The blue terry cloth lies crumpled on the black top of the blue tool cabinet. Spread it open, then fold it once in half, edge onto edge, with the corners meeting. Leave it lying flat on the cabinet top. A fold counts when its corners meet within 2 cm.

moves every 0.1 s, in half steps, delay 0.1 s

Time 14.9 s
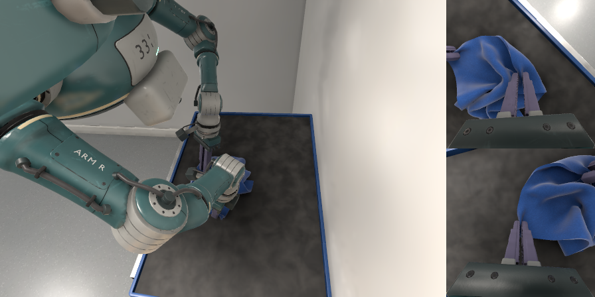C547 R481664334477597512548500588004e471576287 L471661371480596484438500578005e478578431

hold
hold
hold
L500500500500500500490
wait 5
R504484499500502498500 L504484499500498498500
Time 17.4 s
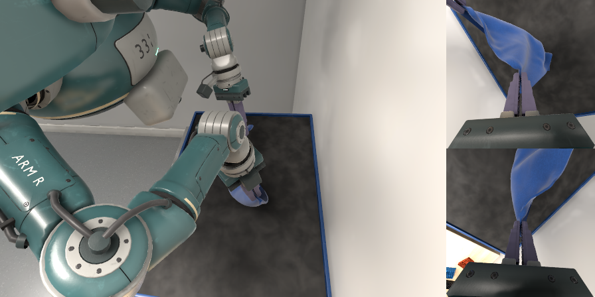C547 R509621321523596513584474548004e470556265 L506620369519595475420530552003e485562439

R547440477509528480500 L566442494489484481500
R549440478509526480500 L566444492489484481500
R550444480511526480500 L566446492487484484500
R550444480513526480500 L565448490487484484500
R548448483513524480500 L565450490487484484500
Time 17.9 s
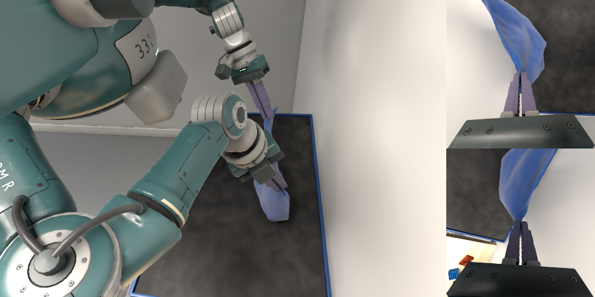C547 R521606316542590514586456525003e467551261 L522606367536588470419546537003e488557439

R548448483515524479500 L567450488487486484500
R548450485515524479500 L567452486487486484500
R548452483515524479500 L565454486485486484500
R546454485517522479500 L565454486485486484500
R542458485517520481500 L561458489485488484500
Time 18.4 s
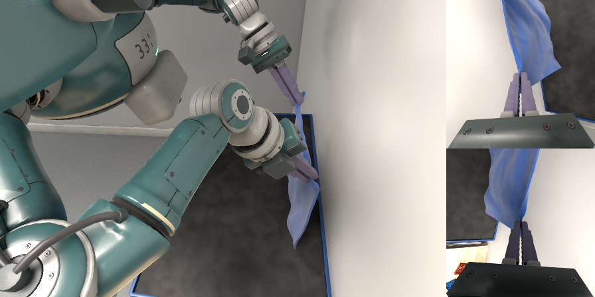C547 R533594312559580514580440502003e465550259 L539594364551579466422559521003e490555437

R535468489514516484500 L551468490488490486500
R525478492508510489500 L535478493491492491500
R514488496505506493500 L519488495495496495500
hold
hold
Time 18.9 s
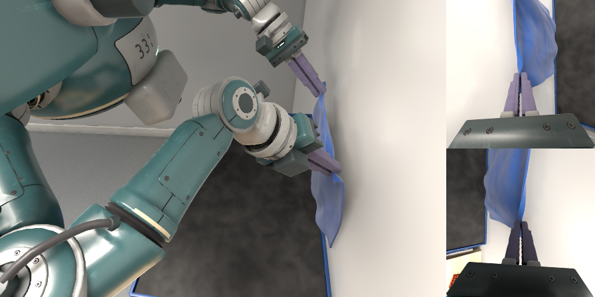C547 R540588310568572515574433488003e464550258 L548588362559572464426567512003e492555434

R500500500
hold
hold
hold
hold
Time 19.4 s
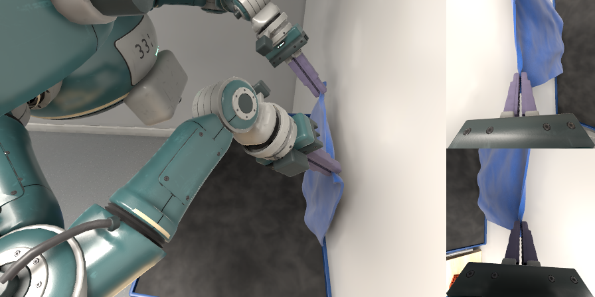C547 R540588310568572515573433488003e464550258 L548588362560572464427567512003e492555434

hold
hold
hold
hold
hold
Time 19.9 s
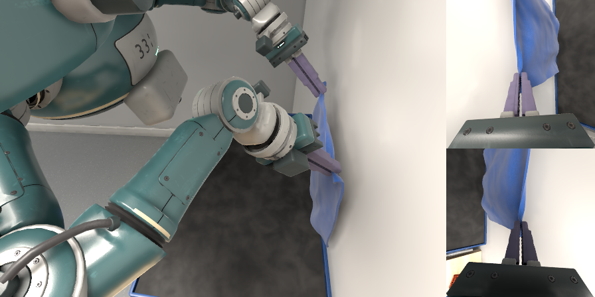C547 R540588310568572515573433488003e464550258 L548588362560572464427567512003e492555434

hold
hold
hold
hold
hold
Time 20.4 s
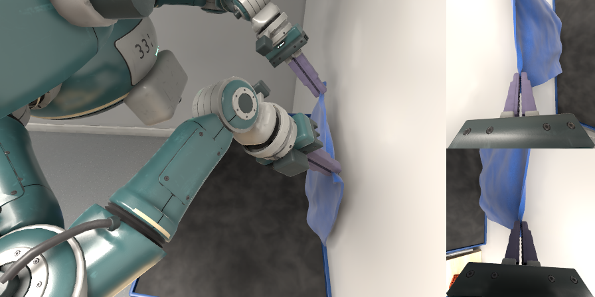C547 R540588310568572515573433488003e464550258 L548588362560572464427567512003e492555434

hold
hold
hold
hold
hold
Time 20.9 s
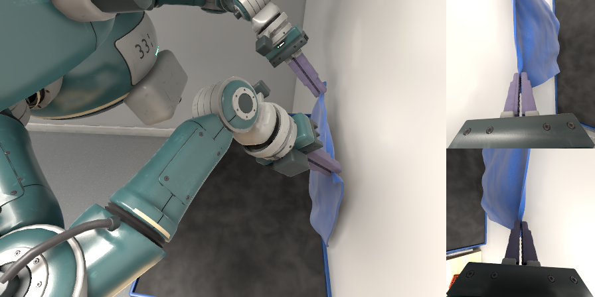C547 R540588310568572515573433488003e464550258 L548588362560572464427567512003e492555434

hold
hold
hold
hold
hold
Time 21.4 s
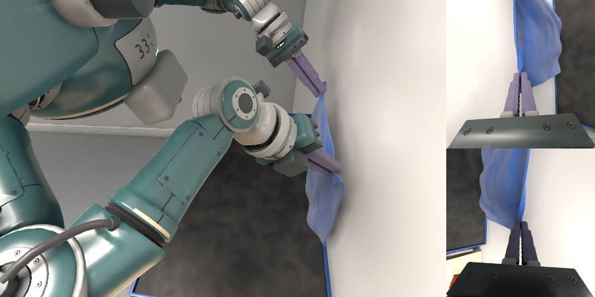C547 R540588310568572515573433488003e464550258 L548588362560572464427567512003e492555434

hold
hold
hold
hold
hold
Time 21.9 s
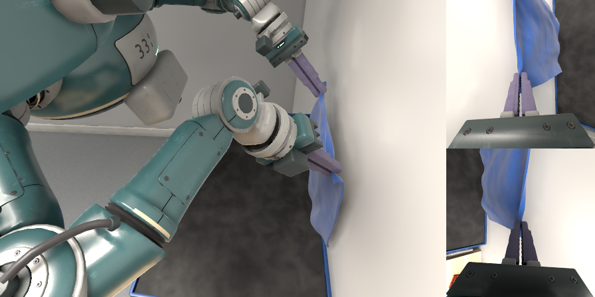C547 R540588310568572515573433488003e464550258 L548588362560572464427567512003e492555434

hold
hold
hold
hold
hold
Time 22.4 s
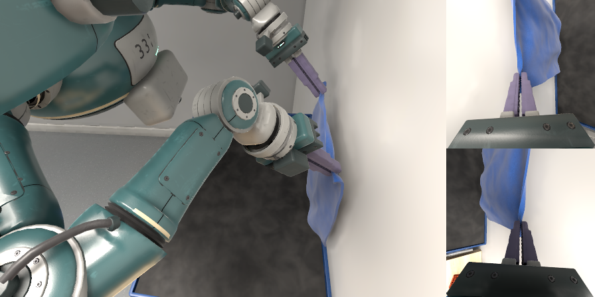C547 R540588310568572515573433488003e464550258 L548588362560572464427567512003e492555434

R492514501501500504500e500496498 L492514501501500504500
R482532503502500510500 L482532503502500510500
R470552505505500517500 L468552505503500518500
R459566508505500521500 L457566509503500522500
R447574510504500524500 L445576510504500524500
R437578512504500524500 L437578512506500523500e485514510
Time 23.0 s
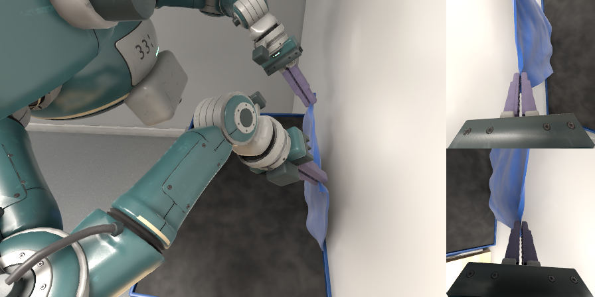C547 R535597311560578517580441487003e463551258 L543597363552578465420559513003e491557435

R429578511504500524500 L429578511506498523500
R423576512503500522500 L425576513503500522500
R421574512503500520500 L421574514503500520500
R419576514503500520500 L419574514503500520500
R421576514503500518500 L421574514503500518500
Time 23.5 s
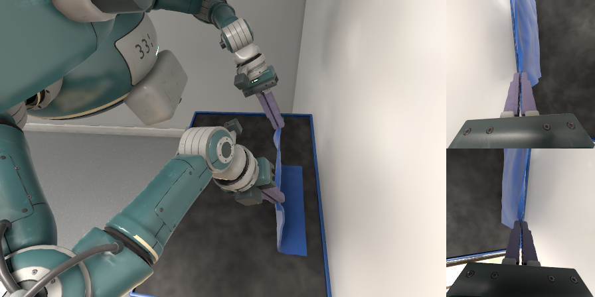C547 R517615314545587519589457486003e459557257 L525616366537587468411543514003e486562438

R423576514503500518500 L423576514503500518500
R427580511505502517500 L427580511503500520500
R431582511503500520500 L433582510505500519500
R435586510503500520500 L435586512503500520500
R435586512503500520500 L435586512503500518500
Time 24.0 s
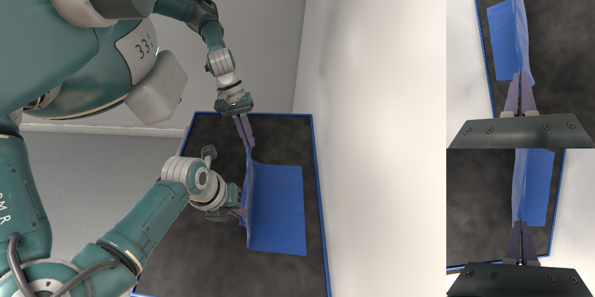C547 R499635317532592521594471484003e453565258 L507635369523593470405528515003e479569439

R433584512505500517500e488528514 L433584512502500516500
R433578512502500514500 L433578510502500514500
R437562510501500508500 L437562512
R441548509 L443548511501500504500
R445536508 L445536510
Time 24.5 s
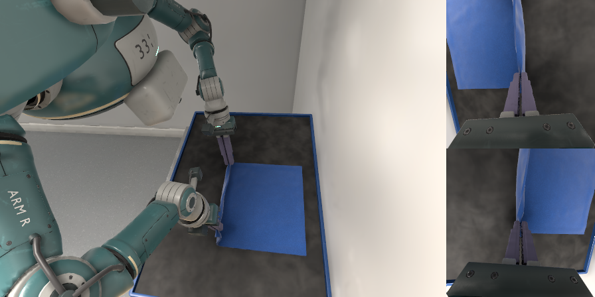C547 R483655320520595523597484484003e449573261 L491655371512595472403516516003e472576438

R447530508 L449530508
R455522509 L453522509
R460516506 L462518506
R478510503 L479510505502500502500
R490504502500500502500 L492504501
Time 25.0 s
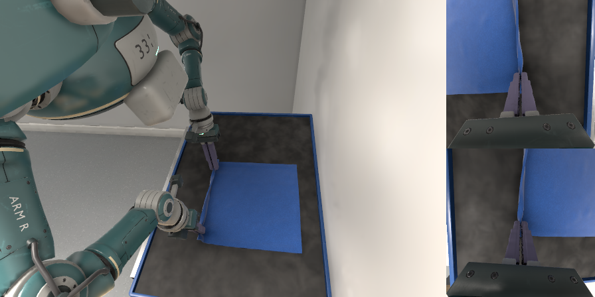C547 R471661321520595523597484484003e442577262 L480661373511595472403516516003e465579439

hold
hold
hold
R510484498501500504500 L508482499501500504500
R522466497501500506500 L520464497501500506500
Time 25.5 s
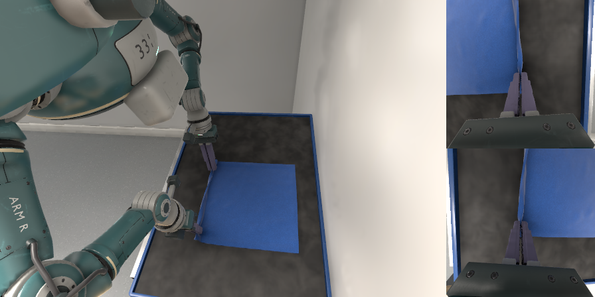C547 R469662322519595523597484484003e442577262 L478662373511596472403516516003e465579439

R539444492501500506500 L538444494501500508500e539472506
R551434490501498506500 L551434492
R567428490500498502500 L567428490500500502500
R579428488499500496500 L579428488499500496500
R587434487498500488500 L589434486498500488500
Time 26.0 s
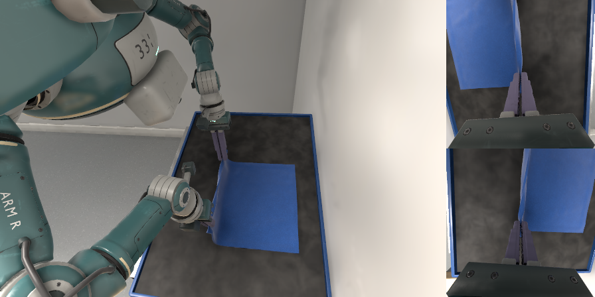C547 R479649320515596524598488485003e448570259 L488649372507596473402512516003e473573440

R597446485498500484500 L597446485498500484500
R599474485496500484500 L597476485498498484500
R597504485496500486500 L597504485498498486500
R589530486498498486500e532506525 L591530484498498486500
R583544487498498486500 L585542487498500488500
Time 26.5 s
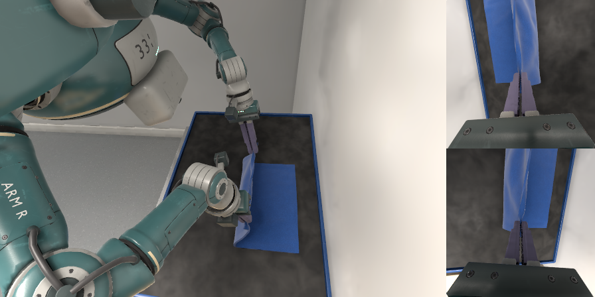C547 R505640316526594522596477485003e456566260 L513640368518594471404523515003e481570436

R571548487498500488500 L573548489498500488500
R559546491498500490500 L559548491498500490500
R543546491499500492500 L543548493498500490500
R534544495499500492500 L536544497499500492500
R525542494499500492500 L528542498499500492500
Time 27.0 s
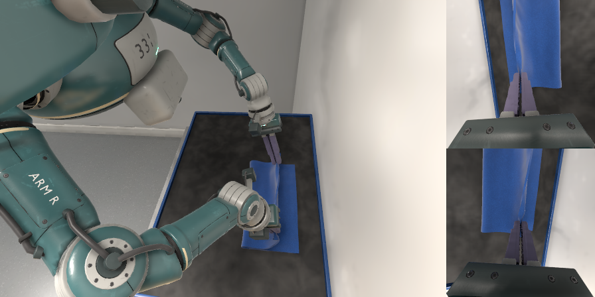C547 R519650314533592521594470486003e463570268 L528650366525592470406530514003e484574427

R521536495 L522536497
R512522496 L512524498
L506508499500498498500
R500502500
R500500500500500498500
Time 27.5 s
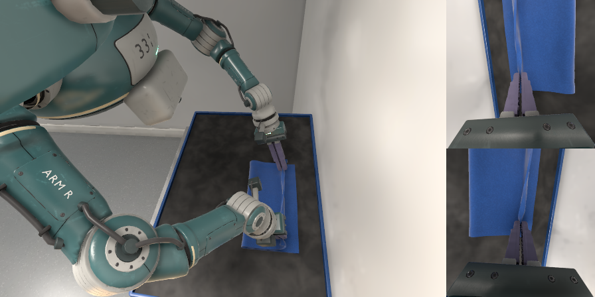C547 R524657314536591521593466486003e464573273 L533657365529591470407534514003e485576422

hold
hold
hold
R500500500500500500516 L500500500500500500516
hold
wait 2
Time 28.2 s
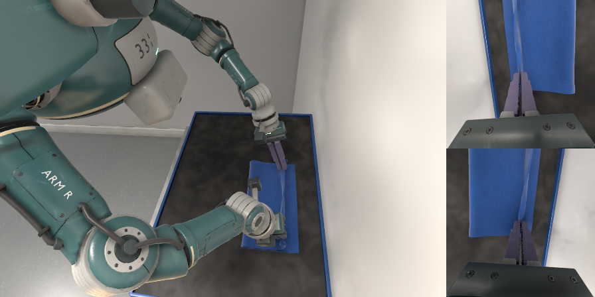C547 R523657314536591521593466486003e464573273 L532657366529591470407534514006e485576422

hold
hold
hold
hold
R504500499500500500507 L504500499500500500507
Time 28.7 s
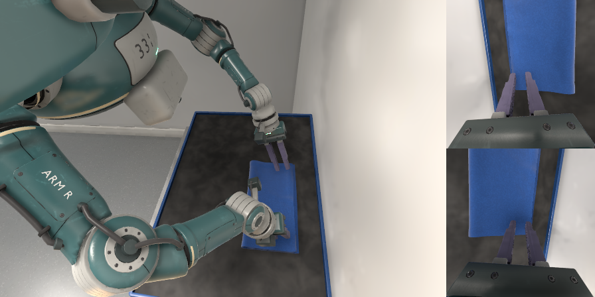C547 R524657314536591521593466486019e464573273 L533657365529591470407534514019e485576422

R514498498 L512498498
R522488497500500500510 L520488497500500500517
R524474496 L524474496
R513456494500500500515 L514456502500500500528
R497438490 L500438510
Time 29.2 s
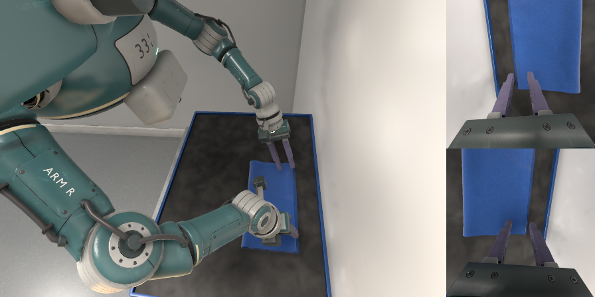C547 R526656313536591521593466486036e466572274 L535656365529591470407534514027e486575421

R482422489500500500525 L486422516500500500530
R476412486 L481412521
R474412486 L481412521
R476422487 L481422521
R483446493 L486446514
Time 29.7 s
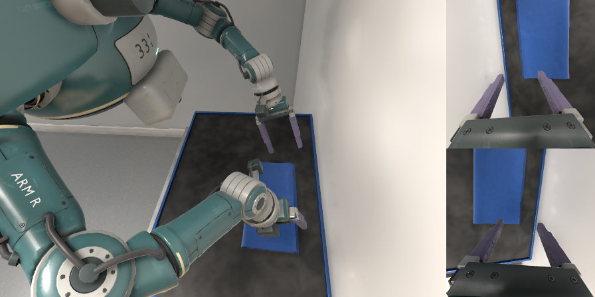C547 R523636310537591521593465486070e462563263 L533636369529591470407534513070e486568432

R491474495 L493474507
hold
hold
hold
hold
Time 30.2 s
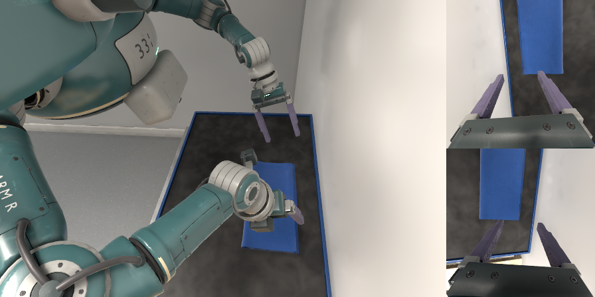C547 R521629309537591521593466486070e460560259 L531629371529591470407534513070e486565436

hold
hold
hold
hold
hold
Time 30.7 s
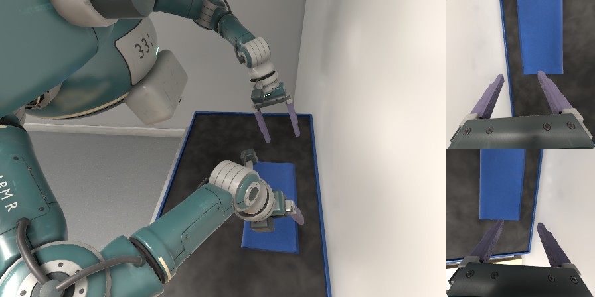C547 R521629309536591521593466486070e460560259 L531629371529591470407534513070e486565436

done
